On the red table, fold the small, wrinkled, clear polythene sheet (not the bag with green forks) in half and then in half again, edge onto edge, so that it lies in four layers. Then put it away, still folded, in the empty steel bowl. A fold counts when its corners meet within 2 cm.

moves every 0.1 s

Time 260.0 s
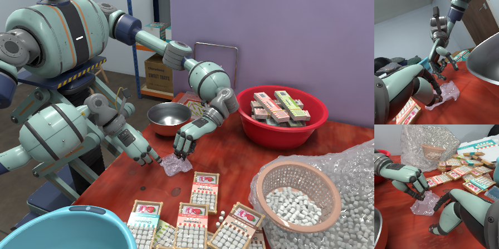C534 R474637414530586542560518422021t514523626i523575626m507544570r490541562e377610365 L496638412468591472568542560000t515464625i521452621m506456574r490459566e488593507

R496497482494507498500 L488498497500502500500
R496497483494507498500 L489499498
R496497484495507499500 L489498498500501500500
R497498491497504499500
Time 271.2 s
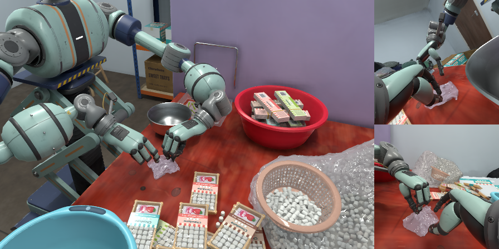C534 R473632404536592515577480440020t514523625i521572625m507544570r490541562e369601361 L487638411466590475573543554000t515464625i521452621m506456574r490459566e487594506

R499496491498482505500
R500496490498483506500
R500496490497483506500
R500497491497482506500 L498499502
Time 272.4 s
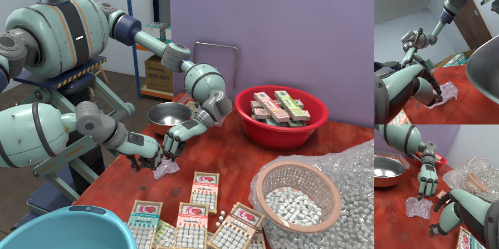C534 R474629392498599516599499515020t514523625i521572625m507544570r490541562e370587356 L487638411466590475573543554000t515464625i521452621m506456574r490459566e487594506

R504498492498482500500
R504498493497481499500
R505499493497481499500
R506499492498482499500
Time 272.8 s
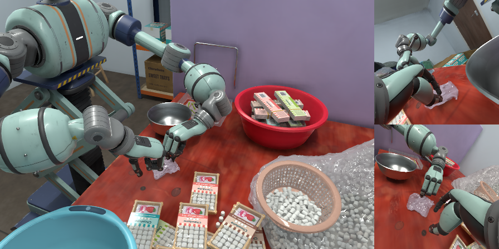C534 R475628389495599513592500538020t514523625i521572625m507544570r490541562e375588357 L487638411466590475573543554000t515464625i521452621m506456574r490459566e487594506

R507499492498482499500
R506500492497481499500
R506500492497481499500
R506499492497482499500
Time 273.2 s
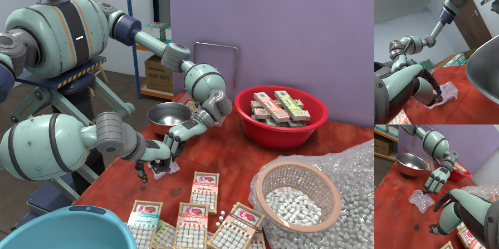C534 R479629385493599508578500562020t514523625i521572625m507544570r490541562e383590358 L488638411466590475573543554000t515464625i521452621m506456574r490459566e487594506

R507499493497482499500
R507500493497482499500
R506500492498482499500
R506500492498482499500
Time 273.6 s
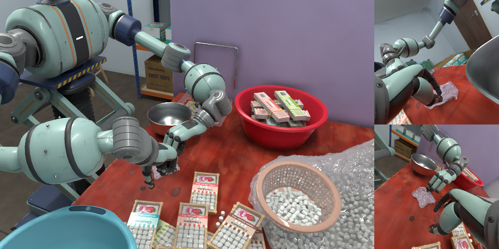C534 R482629380494600502556502583020t514523625i521572625m507544570r490541562e392591360 L488638411466590474573543554000t515464625i521452621m506456574r490459566e487594506

R506499493497482499500
R506499493497482499500
R506499493497482499500
R506500493497482499500
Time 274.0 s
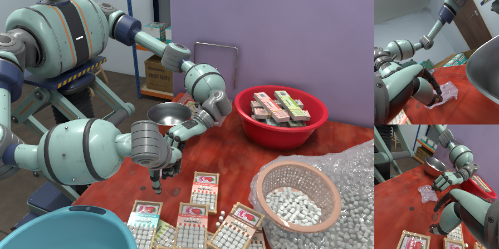C534 R486629377496600497532504595020t514523625i521572625m507544570r490541562e402590363 L488638411466590475573543554000t515464625i521452621m506456574r490459566e487594506

R506499492497481499500
R506499492497481499500
R506500493497482499500
R505500494497482499500
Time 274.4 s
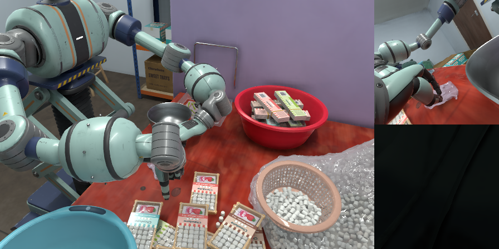C534 R489629373498600493508507599020t514523625i521572625m507544570r490541562e412588367 L488638411466590475573543554000t515464625i521452621m506456574r490459566e487594506

R505499494497482499500
R504499494498483500500
R502499497499490500500
hold
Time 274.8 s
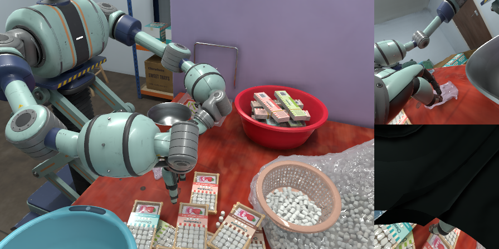C534 R492629370501599490482510598020t514523625i521572625m507544570r490541562e420585372 L488638411466590474573543554000t515464625i521452621m506456574r490459566e487594506

hold
hold
hold
Rt515486499i500514500m499498504r500499506
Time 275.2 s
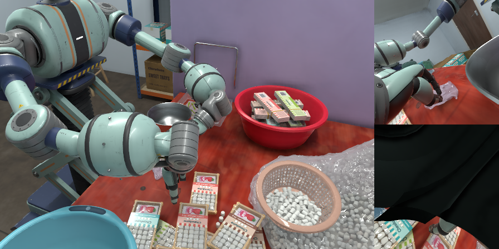C534 R492629370501599489482511598020t515523626i521573625m507544570r490540562e420584372 L488638411466590475573543554000t515464625i521452621m506456574r490459566e487594506

Rt513471499i499513501m499502509r500501508
Rt513474499i500516500m499502509r499501508
Rt513482497i501516498m499503509r498502509
Rt515492496i502516497m500504509r498502509
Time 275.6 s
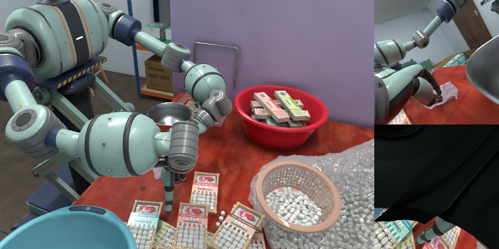C534 R492629370501599489482511598062t535493624i522595625m505545582r488541574e420584372 L487638411466590475573543554000t515464625i521452621m506456574r490459566e487594506

Rt516497496i502516496m500505509r499503509
Rt514499496i501516495m500506509r500504509
Rt514500496i501516494m500506509r500505509
Rt513500496i501515493m499507508r500506508
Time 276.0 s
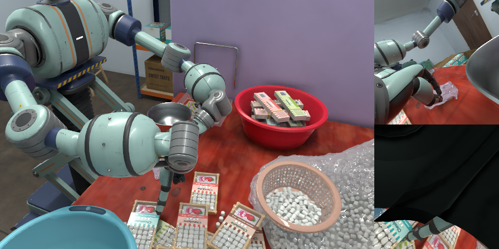C534 R492629370501599489482511598077t552491619i523614619m505552593r488545585e420585372 L487638411466590475573543554000t515464625i521452621m506456574r490459566e487594506

Rt512501496i501515492m500508508r500507508
Rt513502495i501514491m500509508r500507508
Rt515503493i501511492m500510507r499508508
R496499501t516503492m500510507r500509507
